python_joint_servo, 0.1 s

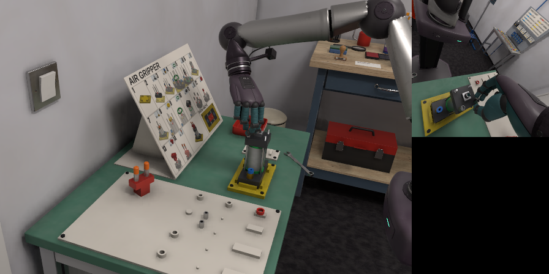R joints 33 43 40 70 4 98 -127, 517 -21 155, 0 1 -100, -64 77 1, 13, tips 15 33 124, 23 61 125, 6 61 125, -10 40 66, -21 39 59. Torso joints 633. Base. Camera 344 881 588, 27 -85 -46, -94 -33 6
arm.servo_j([0.579, 0.750, 0.692, 1.224, 0.067, 1.703, -2.210])
arm.gripper.move(0.013)
arm.move_thumb(0.015, 0.033, 0.124)
arm.move_index(0.023, 0.061, 0.125)
arm.move_middle(0.006, 0.061, 0.125)
arm.move_ring(-0.010, 0.040, 0.066)
arm.move_little(-0.021, 0.039, 0.059)
torso.move(0.633)
base.move(0.000, 0.000, 0.000)

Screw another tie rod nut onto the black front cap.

arm.servo_j([0.555, 0.773, 0.697, 1.199, 0.023, 1.746, -2.259])
arm.gripper.move(0.006)
arm.move_thumb(0.015, 0.037, 0.124)
arm.move_index(0.023, 0.057, 0.125)
arm.move_middle(0.006, 0.056, 0.125)
